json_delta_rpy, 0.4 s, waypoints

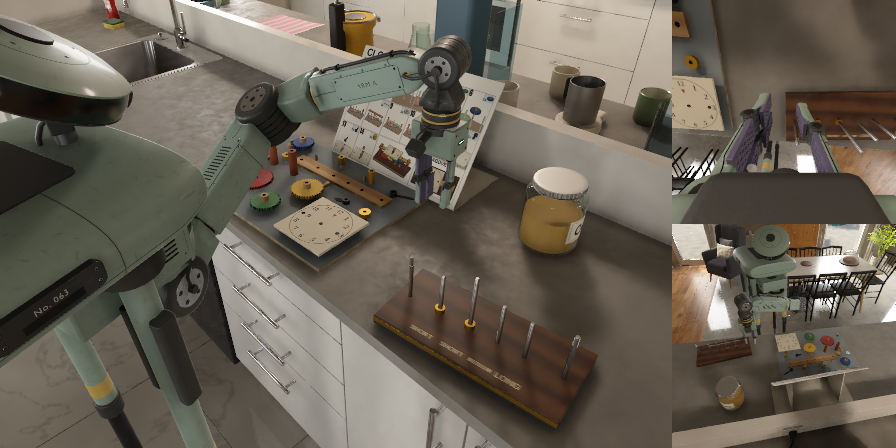R 600 -330 181, 0 0 -100, -18 -98 0, 32. Base. Camera -159 -618 719, 66 45 -60, 53 -85 -5

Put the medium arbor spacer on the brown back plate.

{"arm": {"position": {"x": 101.6, "y": 117.1, "z": -11.7}, "rotation": {"roll": 0.0, "pitch": -0.3, "yaw": -1.0}}, "base": {"forward": 0.1, "left": 0.1, "turn_left": 0.0}}
